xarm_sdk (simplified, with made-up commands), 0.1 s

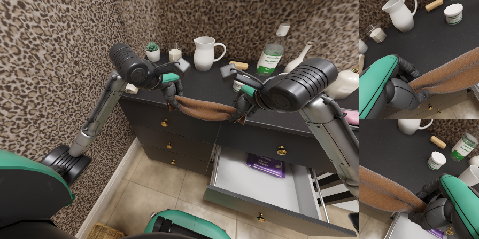R 458 -32 945, -1 20 -98, 100 -1 -1, 14, tips 18 30 125, 21 59 126, 4 59 126, -12 52 122, -27 53 109. L 459 152 948, 1 -21 -98, -100 -1 -1, 12, tips 18 -34 124, 21 -62 126, 4 -60 126, -12 -55 122, -27 -55 110. Base. Head 18 42. Camera 144 27 1266, 60 23 -77, 31 -95 -5
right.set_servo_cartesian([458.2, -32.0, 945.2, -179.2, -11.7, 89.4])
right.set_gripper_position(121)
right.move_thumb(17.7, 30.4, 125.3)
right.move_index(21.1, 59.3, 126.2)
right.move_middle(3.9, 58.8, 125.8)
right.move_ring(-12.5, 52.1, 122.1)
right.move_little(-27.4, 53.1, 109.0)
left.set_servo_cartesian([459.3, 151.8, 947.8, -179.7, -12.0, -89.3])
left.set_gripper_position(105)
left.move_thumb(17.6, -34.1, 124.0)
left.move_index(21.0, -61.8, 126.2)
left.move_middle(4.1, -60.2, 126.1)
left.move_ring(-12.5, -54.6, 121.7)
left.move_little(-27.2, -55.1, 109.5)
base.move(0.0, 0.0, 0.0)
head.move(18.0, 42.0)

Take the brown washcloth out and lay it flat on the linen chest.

right.set_servo_cartesian([458.5, -33.2, 945.1, -179.3, -11.8, 89.4])
right.set_gripper_position(4)
right.move_thumb(15.5, 36.5, 123.8)
right.move_index(20.9, 55.0, 125.0)
right.move_middle(4.1, 56.6, 125.0)
right.move_ring(-12.6, 51.0, 121.8)
right.move_little(-27.4, 53.8, 109.0)
left.set_servo_cartesian([459.7, 150.7, 947.9, -179.6, -11.9, -89.3])
left.set_gripper_position(0)
left.move_thumb(15.6, -41.6, 122.1)
left.move_index(20.6, -55.5, 124.4)
left.move_middle(4.1, -56.3, 124.3)
left.move_ring(-12.3, -53.6, 121.3)
left.move_little(-27.1, -55.1, 109.5)
base.move(0.7, 26.0, 0.0)
